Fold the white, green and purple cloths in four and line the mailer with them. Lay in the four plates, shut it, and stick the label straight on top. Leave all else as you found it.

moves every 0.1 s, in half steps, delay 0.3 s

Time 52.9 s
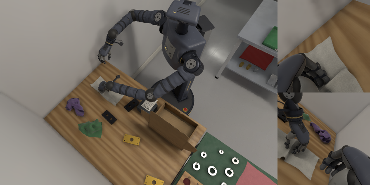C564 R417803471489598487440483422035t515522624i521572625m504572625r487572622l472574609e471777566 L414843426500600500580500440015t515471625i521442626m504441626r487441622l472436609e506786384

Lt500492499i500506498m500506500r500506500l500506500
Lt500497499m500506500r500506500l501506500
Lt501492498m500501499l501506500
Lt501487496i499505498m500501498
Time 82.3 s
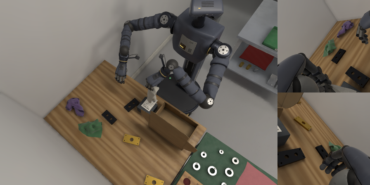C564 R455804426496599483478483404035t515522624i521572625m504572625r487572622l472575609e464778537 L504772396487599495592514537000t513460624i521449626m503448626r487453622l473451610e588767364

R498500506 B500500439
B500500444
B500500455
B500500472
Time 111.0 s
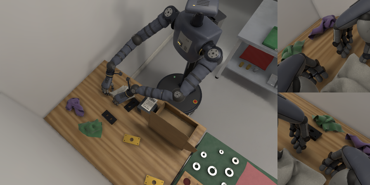C564 R424839417510597476448485416031t515524625i521570625m504570625r488570621l473572609e478792512 L441839400477597511591518538030t515476624i521430625m504430625r488430622l472428609e550780381

R499488502 L503490500
R499476502 L504478498
R496456505 L505456497e504474480
R495442509 L505442497e505466475
R497438510 L511442496
R501448511 L515450497
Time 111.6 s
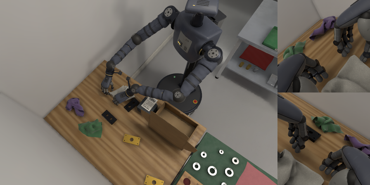C564 R423834418510597476448485416031t515524625i521570625m504570625r488570621l473572609e477790514 L442834400477597510591518538030t515476624i521430625m504430625r488430622l472428609e551777378

R507458514502500501500 L517460501
R510464516 L520468504
R516470521 L524470512
R522472529503498500500 L530470517500502497500
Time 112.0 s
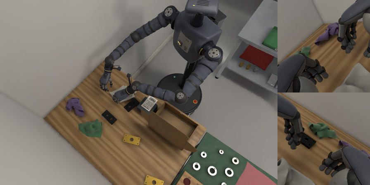C564 R423823420509597476448485416031t515524625i521570625m504570625r488570621l473572609e474787518 L445823399476597510591518538030t515476624i521430625m504430625r488430622l472428609e553772373

R527474536503496500500 L537474524
R533476541503496500500 L542476528500502497500e514486483
R538478548502496501500 L547480534501502496500
R541480553503494503500e503496565 L550482540500502494500
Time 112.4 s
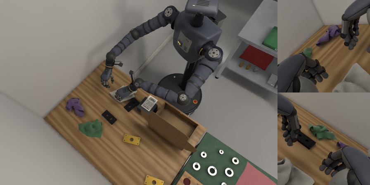C564 R428816426509597478449485415031t515524625i521570625m504570625r488570621l473572609e474787526 L451817402478597510591517537030t515476624i521430625m504430625r488430622l472428609e557770370

R546486560504494501500e504492569 L553484545
R551490564504494501500 L558486546500502494500
R553492568504492501500 L561490549498502493500
R551494567504492501500 L560492550500502494500
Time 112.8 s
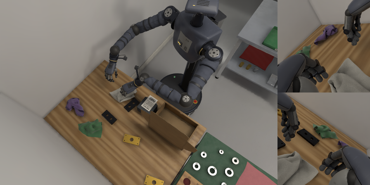C564 R437812437508598480452486413031t515524625i521570625m504570625r488570621l473572609e475787539 L462813411480597510592515537030t515476624i521430625m504430625r488430622l472428609e560769367

R540496549 L545496540500502494500e501500498
R525500529503496500500 L528498526e498496499
R511502512 L512500510e497496500
R503500503 L503502503
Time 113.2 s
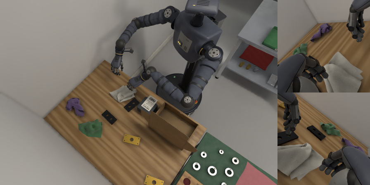C564 R448811451507598483456488411031t515524625i521570625m504570625r488570621l473572609e478785554 L474811420484598510593512535030t515476624i521430625m504430625r488430622l472428609e562769366

R500500500
hold
hold
L500500500498504499500
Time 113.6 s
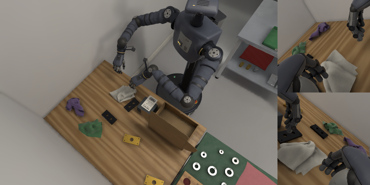C564 R449811452508598484457489410031t515524625i521570625m504570625r488570621l473572609e479785556 L476811422485598510593511535030t515476624i521430625m504430625r488430622l472428609e562769366

R498500499500500503500 L497500500497510497500
R497498500503500505500 L496502499495520496500
R496496502505500507500 L494504500494528495500
R493496505504500508500 L494508500492530494500
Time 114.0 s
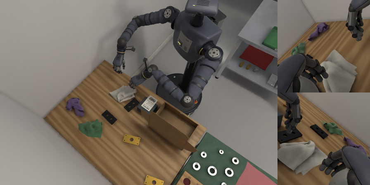C564 R449811452507598484457489410031t515524625i521570625m504570625r488570621l473572609e479785556 L476811422486599509594510532030t515476624i521430625m504430625r488430622l472428609e561768366

R494498508502500507500 L493512502492530494500
R491498511502500507500 L493516502492530494500
R488498511502498507500 L493518502494530495500
R485498511500498506500 L493518502495528493500
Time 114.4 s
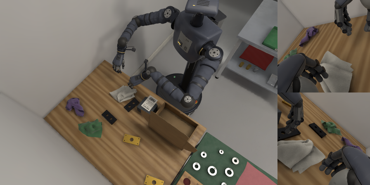C564 R447811453502599487458489410031t515524625i521570625m504570625r488570621l473572609e478784556 L475813422492600506599507510030t515476624i521430625m504430625r488430622l472428609e561766365

R484496513499498504500 L496520502497526495500e493490502
R483496514498498506500 L496524502495524496500e494490500
R481496516498498506500 L494526500497522497500
R479496516496498505500 L494528500497522497500
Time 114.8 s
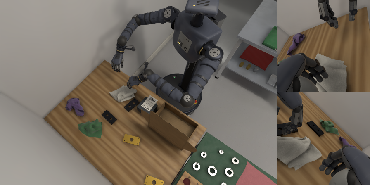C564 R444810456498599487460487409031t515524625i521570625m504570625r488570621l473572609e478783558 L474817422498600503599502489030t515476624i521430625m504430625r488430622l472428609e560764365

R479494516496498505500 L497530500497522497500
R477494518497498503500 L498530499498520499500
R477492518497498503500 L497532500500518500500
R473492522495496503500 L497536500500516500500
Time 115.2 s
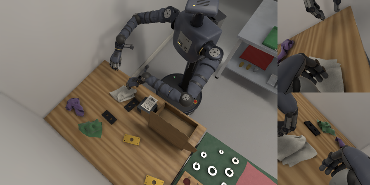C564 R440809459494599485462484409031t515524625i521570625m504570625r488570621l473572609e479781561 L473823422500600500596500472030t515476624i521430625m504430625r488430622l472428609e559764366

R471492528492492504500 L497544500500516500500
R467490530492490504500 L497550500500514500500
R464490527492490504500 L497548500500512500500
R473492519493494502500 L497536500500508500500
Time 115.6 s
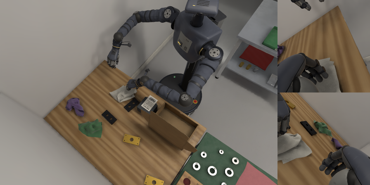C564 R434807464492598481465479409031t515524625i521570625m504570625r488570621l473572609e480779565 L472832422501600500592499460030t515476624i521430625m504430625r488430622l472428609e558767367

R484496513494496500500 L499524502
R492498506 L500510500502502501500
hold
L501500498
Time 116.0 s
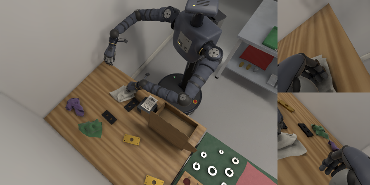C564 R428806468492597475471474408031t515524625i521570625m504570625r488570621l473572609e481778568 L471840423501600500589499454030t515476624i521430625m504430625r488430622l472428609e557771369

hold
hold
hold
L500500500
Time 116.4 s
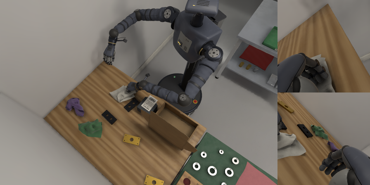C564 R428806469492596475471474408031t515524625i521570625m504570625r488570621l473572609e481778568 L471840423500600501589500454030t515476624i521430625m504430625r488430622l472428609e558771369

L500502500
L500504500
L500504500
L500504500
L500504500
L500506500
hold
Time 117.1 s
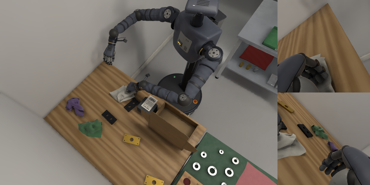C564 R428806469492596475471474408031t515524625i521570625m504570625r488570621l473572609e481778568 L471841422500600501589500454030t515476624i521430625m504430625r488430622l472428609e558772370

L502504501
L502504501
L500506500
hold
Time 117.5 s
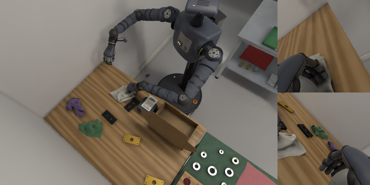C564 R428806469492596475471474408031t515524625i521570625m504570625r488570621l473572609e481778568 L471842422500600500589500454030t515476624i521430625m504430625r488430622l472428609e558772370

L500506500
hold
hold
L501506498498500499500m500500501
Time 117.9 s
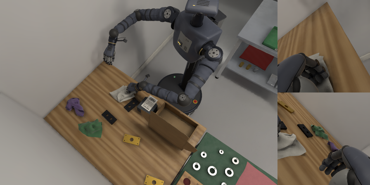C564 R428806469492596475471474408031t515524625i521570625m504570625r488570621l473572609e481778568 L471843423500600501589500454030t515476624i521430625m504430625r488430622l472428609e558773370

hold
hold
Lm500499501
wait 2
Lt500496500i500505500m500505500r500506500l500505500
hold
Lt500496500i500505500m500505500r500506500l500505500
Lt500496500i500505500m500504500r500506500l501506500
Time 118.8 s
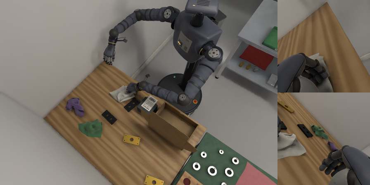C564 R428806469492596475471474408031t515524625i521570625m504570625r488570621l473572609e481778568 L471843423500600500589500453029t515476624i521431625m504431625r488430622l472428609e557773370

Li500505500m500504500r500506500l501506500
Lt500497500i500505500m500504500r500506500l500506500
Lt500496500i500505500m500504500r500506500l500505500
Li500505500m500504500r500506500l500505500
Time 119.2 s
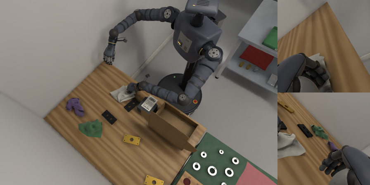C564 R428806469492596475471474408031t515524625i521570625m504570625r488570621l473572609e481778568 L471843423500600500589500453017t515470624i521437625m504438625r487439622l472436609e557773370

Lt500496500i500505500m500504500r500506499l500506500
Lt500496500i500505500m500504500r500506499l500506500
Lt500496500i500505500m500504500r500506500l500506500
Lt500495500i500506499m500504500l500505500
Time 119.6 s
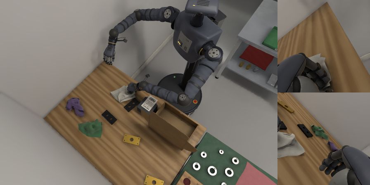C564 R428806469492596475471474408031t515524625i521570625m504570625r488570621l473572609e481778568 L471843423500600500589500453008t515466624i521443625m504443625r487446622l472443609e557773370

L503506500t500494500i500507499m500504501
Lm500505500
Lt500498499i500502500m500506500
Lt500491498i499505499m500502499
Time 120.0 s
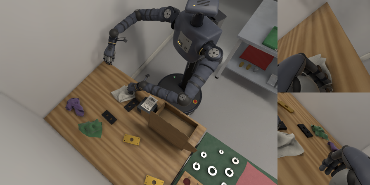C564 R428806469492596475471474408031t515524625i521570625m504570625r488570621l473572609e481778568 L471843423500600500589500454002t515464625i521448626m504447625r487452622l472450610e557773370

L503508497t500486496i499507498m500503498
Lt501483495i499508497
Li499509497
Lm501504498
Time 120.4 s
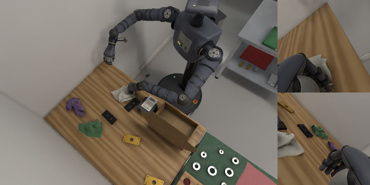C564 R428806469492596475471474408031t515524625i521570625m504570625r488570621l473572609e481778568 L471843423500600500589500454000t515464626i521448626m504450626r487453622l472451610e557773370

Rt500493500i500507500m500507500r500507500l500507500 L501504498t502478492i499511496m501506497
R500500500t500490500i500510500m500510500r500510500l500509500 L501496498t503469487i498517493m501508496
R503498503497498500500l500508500 L500482497t503467485i497518492m501509495
R503496505493496502500 L498462499
R506494508492496504500 L497444500t503467485
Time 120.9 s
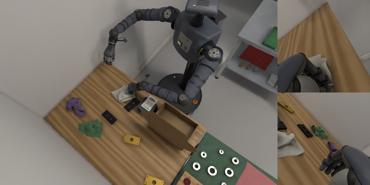C564 R428806469492596475471474408038t515521625i521573625m504574625r488574621l473576609e481778568 L471842423500600500589500454000t516463625i522449626m504449626r487453622l472451610e557772370

R508490506490498502500 L496436499502498501500m500510495
R507490504490496502500 L493436496500494503500
R507490504490496502500 L491440495502492504500i495518492
R509492502490496502500 L487440497502490507500t503467485e499470492
